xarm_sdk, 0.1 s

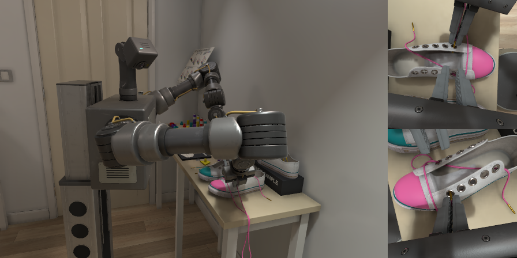R 465 -34 65, 10 60 -80, 97 10 20, 4. L 445 38 117, 21 -39 -90, -98 -10 -19, 12. Base. Camera 228 -906 507, 7 97 -25, 100 -6 4
right.set_servo_cartesian([465.4, -34.4, 65.2, 165.6, -34.8, 104.4])
right.set_gripper_position(28)
left.set_servo_cartesian([445.2, 37.5, 116.7, -168.1, -23.7, -88.9])
left.set_gripper_position(96)
base.move(0.0, 0.0, 0.0)

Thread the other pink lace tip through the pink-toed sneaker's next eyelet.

right.set_servo_cartesian([465.5, -35.1, 64.4, 165.2, -35.9, 105.0])
right.set_gripper_position(44)
left.set_servo_cartesian([449.7, 24.0, 107.5, -166.8, -22.8, -89.0])
base.move(0.1, 0.0, 0.0)
